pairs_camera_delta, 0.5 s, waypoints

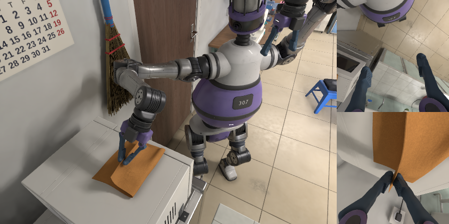R -136 146 645, -41 86 30, 86 47 -20, 2. L 392 -223 737, 3 73 69, 97 -20 17, 100. Camera 1738, -3 -73 -69

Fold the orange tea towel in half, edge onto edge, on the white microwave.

R: position x=-44 y=+0 z=+32 rotation rx=-8.9 ry=+11.2 rz=-11.0 grip=-2 | L: position x=+0 y=+0 z=+0 rotation rx=+0.0 ry=+0.0 rz=+0.0
